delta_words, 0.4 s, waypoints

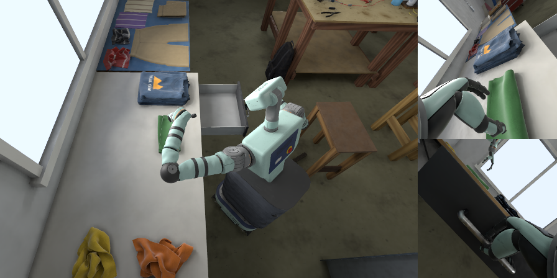R 377 1233 1063, -43 90 -3, -90 -43 -7, 0, tips 13 36 103, 16 47 104, 5 48 104. L -133 994 719, 1 100 -1, 64 -1 -77, 60, tips 13 -3 104, 18 -75 106, 3 -76 105. Base. Camera 1932, 5 85 53, 100 -6 0

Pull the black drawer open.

R right 12 up 4 tipaway 0t505527483i500480489m500491495 L right 0 tipaway 0 close 1t500500500i500500500m500500500 B500500500
